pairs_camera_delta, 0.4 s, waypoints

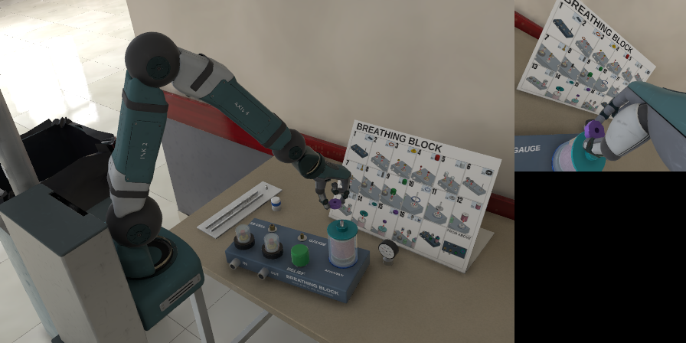R 193 74 1292, 12 83 55, 92 -30 24, 15, tips 15 25 124, 15 67 125, 7 45 63. Base. Camera 996, -12 -83 -54

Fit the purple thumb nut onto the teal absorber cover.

position x=+12 y=+26 z=-22 rotation rx=+0.0 ry=+3.1 rz=+2.0 grip=-15 thumb thumb_x=+1 thumb_y=+8 thumb_z=-1 index index_x=+2 index_y=-7 index_z=-1 middle middle_x=+0 middle_y=+0 middle_z=+0
